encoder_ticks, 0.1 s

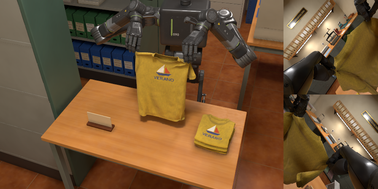R joints 84 46 -43 124 56 -102 42, 457 -192 465, 36 -9 -93, 91 24 33, 0, tips 13 46 122, 22 50 126, 3 45 124, -13 46 122, -28 49 109. L joints 79 23 -39 111 48 -97 26, 502 66 465, 37 -3 -93, -80 51 -33, 0, tips 14 -40 124, 23 -51 126, 4 -51 127, -13 -47 122, -28 -49 110. Torso joints 357. Base. Camera 1717 157 1260, -75 -20 -64, -22 98 -5
3008,2567,1556,3459,2681,891,2521,0,13,46,122,22,50,126,3,45,124,-13,46,122,-28,49,109,2945,2313,1604,3307,2596,942,2349,0,14,-40,124,23,-51,126,4,-51,127,-13,-47,122,-28,-49,110,357,0,0,2048

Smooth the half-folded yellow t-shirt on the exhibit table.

3041,2591,1548,3466,2769,882,2540,0,22,81,98,18,23,111,6,36,118,-13,46,122,-28,49,109,2963,2311,1611,3313,2654,895,2362,0,21,-81,99,18,-24,112,6,-35,118,-13,-48,122,-28,-49,110,358,0,0,2048
